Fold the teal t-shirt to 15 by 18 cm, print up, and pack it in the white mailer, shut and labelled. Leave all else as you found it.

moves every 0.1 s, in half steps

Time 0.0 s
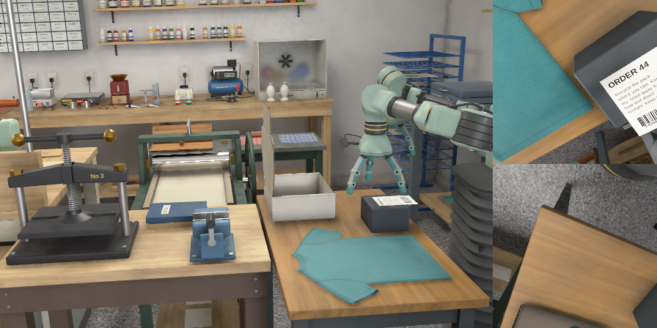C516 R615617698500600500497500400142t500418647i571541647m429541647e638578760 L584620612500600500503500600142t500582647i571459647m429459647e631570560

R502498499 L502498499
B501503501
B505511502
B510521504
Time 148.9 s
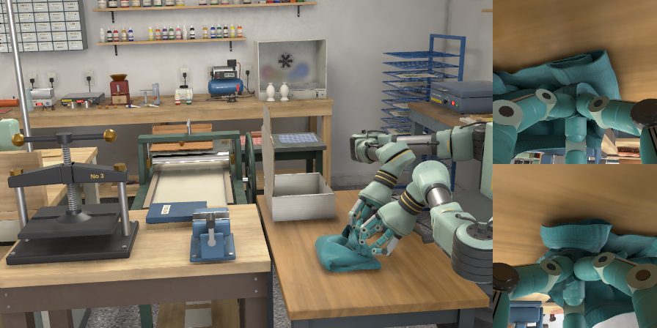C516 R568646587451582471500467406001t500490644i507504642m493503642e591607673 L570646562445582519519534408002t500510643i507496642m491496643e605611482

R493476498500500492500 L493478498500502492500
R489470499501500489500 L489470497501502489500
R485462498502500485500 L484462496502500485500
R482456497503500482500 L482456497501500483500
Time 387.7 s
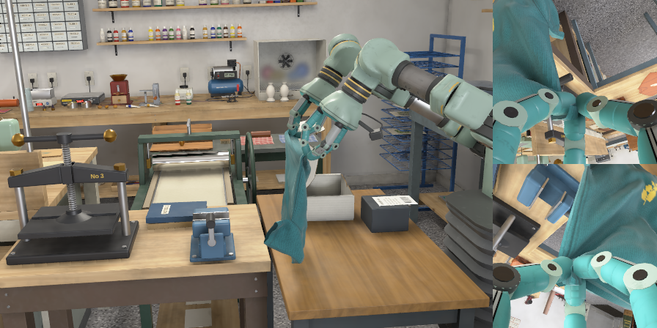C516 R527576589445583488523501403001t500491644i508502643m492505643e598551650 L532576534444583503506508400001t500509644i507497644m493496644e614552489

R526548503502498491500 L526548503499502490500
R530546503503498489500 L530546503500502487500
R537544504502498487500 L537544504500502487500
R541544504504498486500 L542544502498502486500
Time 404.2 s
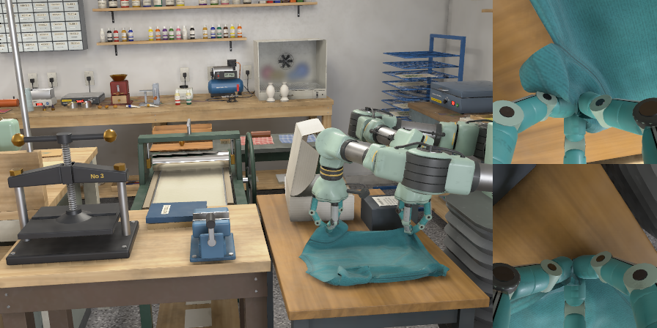C516 R605646591502600507545505411001t500490644i508502643m492504643e587585655 L549642591496599512520512403002t500511643i506496642m494496642e593585528

R503488482507500502500 L506476465511504501500m522513483
R503490482509500502500 L506480465511506501500
R504492484509500502500 L504486465511506501500
R506496484509500502500 L504492465511506503500
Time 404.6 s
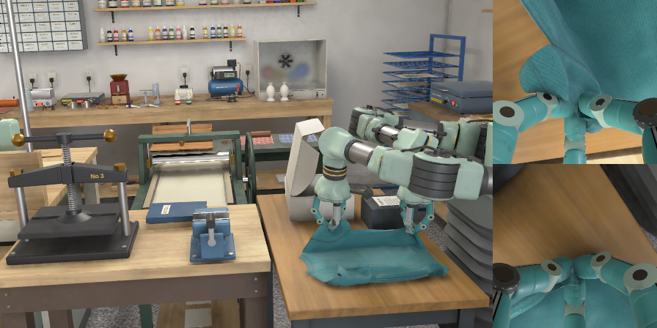C516 R606644589501599512545510411001t500490644i508502643m492504643e586583649 L549639585496598518516519403002t500511643i506496642m494496642e594584519

R504498484509500502500 L504498465511504503500
R503500482509500502500 L506504465511504501500
R502500480509500502500 L504508465513504500500
R504502480507500502500 L505508467513504500500
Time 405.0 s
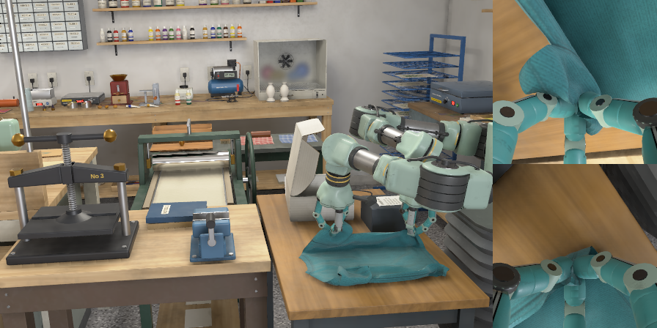C516 R606645586500599517545515412001t500490644i508502643m492504643e586581643 L550640579495597525514526404002t500511643i506496642m494496642e595587509

R503502482507500504500 L505510469511504503500
R504504484507500504500 L506510471511504503500
R502502487507500504500 L505510474509504503500
R504504486507500502500 L503512476509504502500
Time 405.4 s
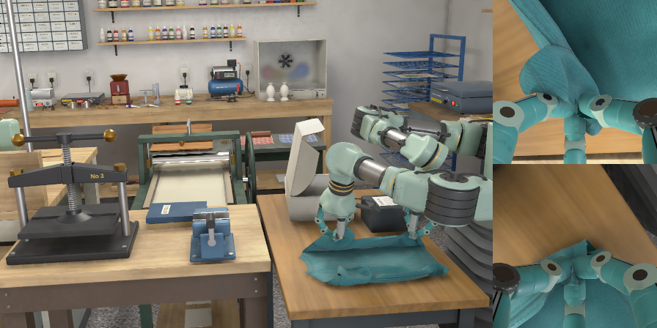C516 R606646583498598522544520413001t500490644i508502643m492504643e586580637 L550642574494595532511532406001t500511643i506496642m494496642e597591501

R503504489506500500500 L502514479509504502500
R503506491508500500500 L503516482509504502500
R502506491508500500500 L503518482509504502500
R503508491507500502500 L504518484509502502500
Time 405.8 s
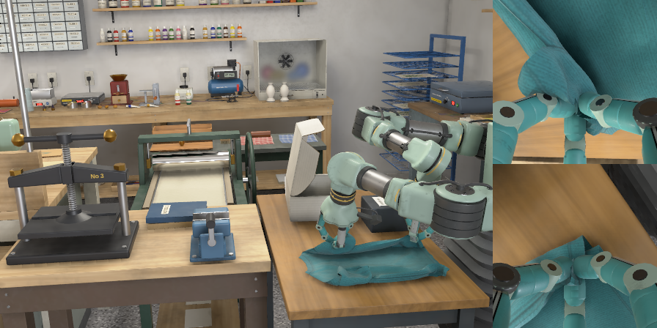C516 R606647581498596526544524414001t500490644i508502643m492504643e586580632 L550645571494593537508537408001t500511643i506496642m494496642e598595496

R503508491506500500500 L504518484507502502500
R504508493506500500500 L504518486506502500500
R503506495 L503514489504502501500
R501504496502500501500 L503510491504502501500
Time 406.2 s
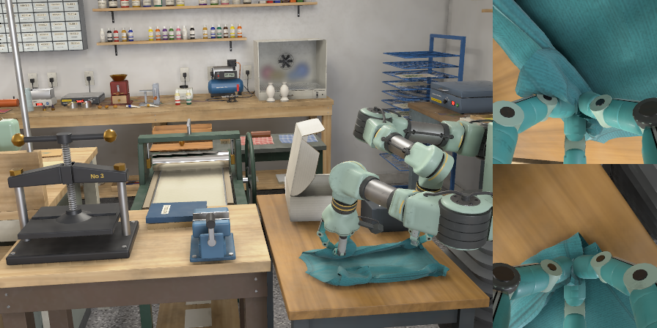C516 R606648580498596529544527414001t500490644i508502643m492504643e586580628 L550648568494591540507541409001t500511643i506496642m494496642e600599492

R501502498502500501500 L503506497
L502502499
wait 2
L502498501
hold
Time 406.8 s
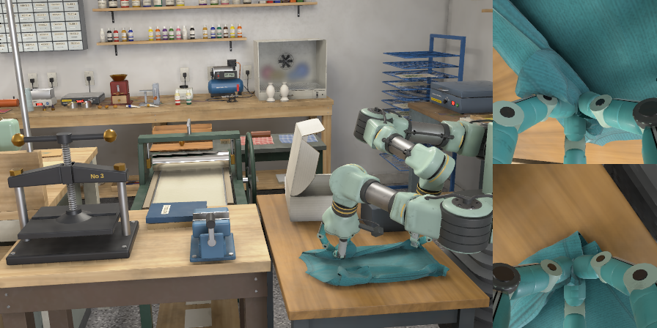C516 R606649579498595530544528415001t500490644i508502643m492504643e586580627 L550649568494591541507541409001t500511643i506496642m494496642e600600491

hold
hold
L503498503
L501498504
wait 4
Ri477489482m523487483 L503496503m521512483
Rt500512493i484493489m516491489 L503494503t500489494i487508491m514508490
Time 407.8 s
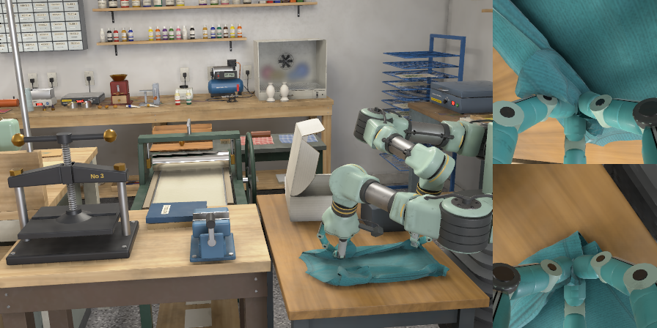C516 R606649579498595530544528415001t500490644i508502643m492504643e586580627 L550649568494591541507541409002t500511643i506496642m494496642e600600491

Rt500498499i499502498m501500499 L503492503t500503500i503499500m498499500
R502496501t500488502i511509503m489506503 L502490501t500512503i514493504m486492504
R502494501t500486503i512510504m487508504 L502488499t500514503i516491504m484491504
Ri512508504m488507504 L502488499i513493504
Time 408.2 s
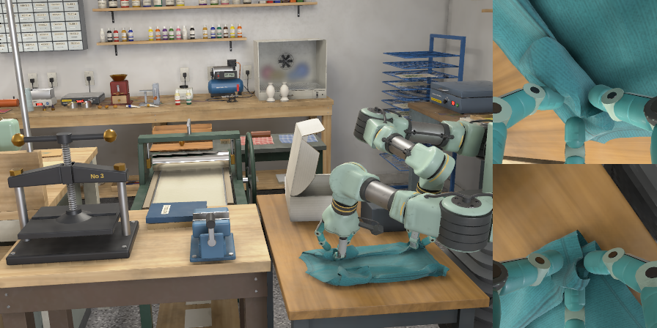C516 R606649579498595530544528415025t500478646i517510646m483510646e586580627 L550648568494591541507541409029t500524646i519489646m481489646e600600491

R502492499t500496501i505503501m495503501 L501488498t500504501i506497502m494497502
R502492499m499501500 L503488495
R502490499t500501500 L503486495
R502488499t500499500i501501500m498501500 L504482493t500499500m501500500
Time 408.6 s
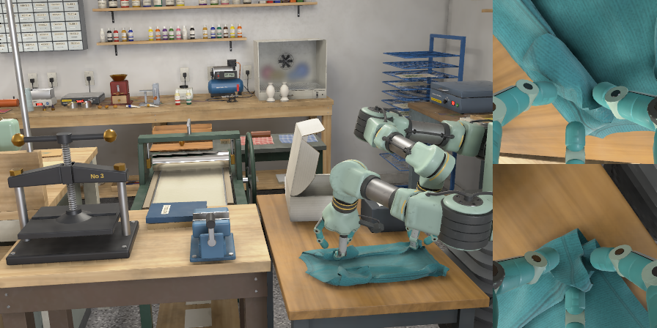C516 R606648579498595530544528415031t500477647i520512646m480512646e586579626 L550646567494591541507542409035t500526647i522487647m478488647e601599491

R503482497498498501500 L504478493i499500500
R503476495498498499500 L504472493498502501500
R505470494495496497500i501500500 L504466493494504502500
R502464493493494498500 L503460491490506501500
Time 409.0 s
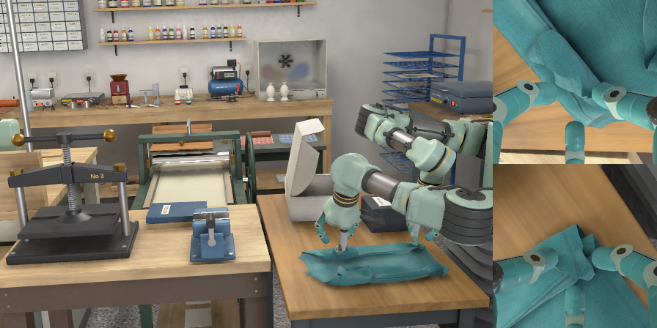C516 R607644578498596529546526415034t500475647i521512647m478513646e587577627 L551641566494592540505540409034t500525647i521488647m478488647e601596490

R502460491489492499500 L503458489488506502500
R503458489489490497500 L503458489486506502500
R504466486489490497500 L502466487486506502500
R504474484489490497500 L502472487486506502500
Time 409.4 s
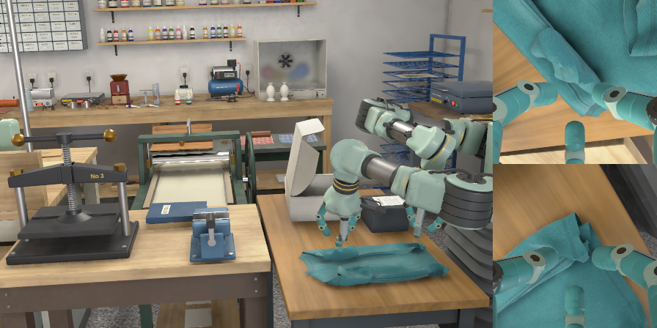C516 R607638575498597522551520416034t500475647i522512647m478513646e587574629 L551635563494594533501533405034t500525647i521488647m478488647e601589492

R502484480489490497500 L504480486488506502500
R503492476491490497500 L506488484490508501500
R505498469491488498500 L507492481490508501500
R505498461491486498500 L508494479487510500500
